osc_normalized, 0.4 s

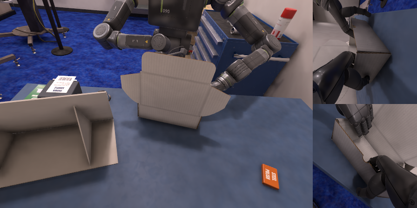R 434 46 19, -4 -1 -100, 93 37 -4, 59, tips 15 11 124, 21 85 125, 4 83 125, -13 84 122, -27 85 109. L 524 206 38, 65 -5 -75, -2 100 -8, 19, tips 14 -35 122, 21 -70 125, 4 -68 125, -13 -66 122, -28 -68 110. Base. Camera 1017 110 503, -72 -11 -69, -23 97 8

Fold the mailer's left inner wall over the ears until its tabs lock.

[-0.001, -0.002, 0.001, 0.000, 0.000, 0.000, -0.23, 0.000, 0.000, 0.000, 0.003, -0.010, 0.000, 0.000, 0.000, 0.000, 0.000, 0.000, 0.000, 0.000, 0.000, 0.000, -0.005, 0.011, -0.009, -0.009, 0.005, 0.006, 0.94, 0.002, -0.029, -0.011, -0.006, 0.028, -0.004, 0.004, 0.017, -0.008, 0.006, 0.029, -0.005, 0.000, 0.013, 0.000, 0.000, 0.000, 0.000]
